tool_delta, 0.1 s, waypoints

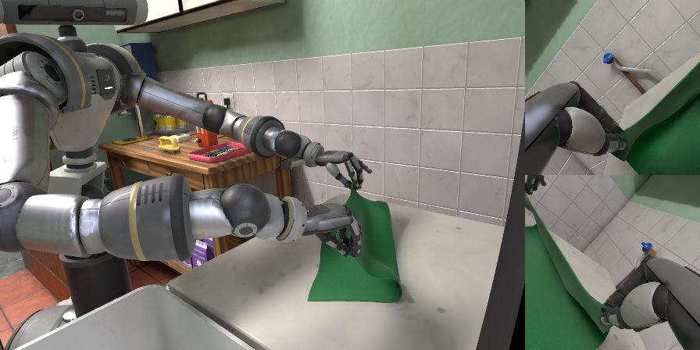R 111 298 557, 46 87 17, 82 -49 31, 0, tips 9 33 106, 14 42 105, 4 43 106, -10 38 103, -24 40 92. L 195 295 845, 48 82 -32, -69 58 45, 0, tips 12 -31 106, 14 -43 106, 3 -42 107, -10 -38 102, -23 -74 92. Camera 1239, -2 28 96, 100 9 0

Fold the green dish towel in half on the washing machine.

R517461521499501500501t506523490i502490496m500493497r500500500l500500500 L509545515499500502501t503476490i502512495m501508496r500499500l499501501
